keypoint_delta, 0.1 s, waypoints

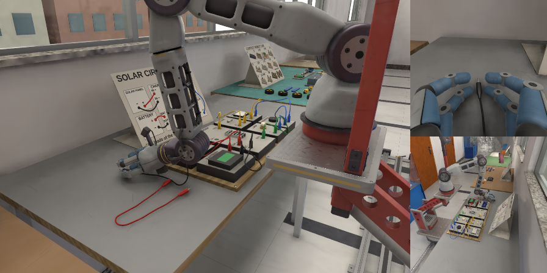R -245 423 822, -83 41 38, 41 -1 91, 22, tips 18 -20 131, 18 18 128, -18 18 146, -18 -18 146. Base. Camera 451, 0 37 93, 100 1 0

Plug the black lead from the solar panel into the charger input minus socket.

R500503499502501504498501496t500499500i500499500m500501500r500500500 B500499500
